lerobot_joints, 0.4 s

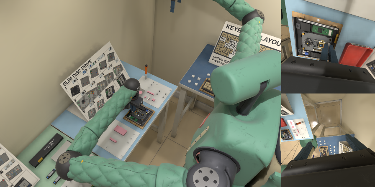R joints -27 88 54 105 95 -116 14, 543 -718 1226, 0 0 -100, 0 -100 0, 110. L joints 72 14 -92 110 -108 90 0, 559 -170 830, -2 1 -100, 99 -12 -2, 6. Torso joints 669. Camera 174 535 1978, 27 -57 -78, -90 -44 0
{"right_j1.pos": -27.0, "right_j2.pos": 87.5, "right_j3.pos": 54.0, "right_j4.pos": 104.7, "right_j5.pos": 94.6, "right_j6.pos": -116.4, "right_j7.pos": 14.1, "right_grip.pos": 100, "left_j1.pos": 72.3, "left_j2.pos": 13.5, "left_j3.pos": -92.2, "left_j4.pos": 109.9, "left_j5.pos": -107.6, "left_j6.pos": 90.3, "left_j7.pos": 0.1, "left_grip.pos": 5, "t1.pos": 669.0}

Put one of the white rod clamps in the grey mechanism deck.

{"right_j1.pos": -27.0, "right_j2.pos": 87.6, "right_j3.pos": 54.0, "right_j4.pos": 104.7, "right_j5.pos": 94.7, "right_j6.pos": -116.3, "right_j7.pos": 14.1, "right_grip.pos": 100, "left_j1.pos": 72.3, "left_j2.pos": 12.9, "left_j3.pos": -92.4, "left_j4.pos": 108.8, "left_j5.pos": -106.2, "left_j6.pos": 91.2, "left_j7.pos": -0.4, "left_grip.pos": 6, "t1.pos": 668.9}
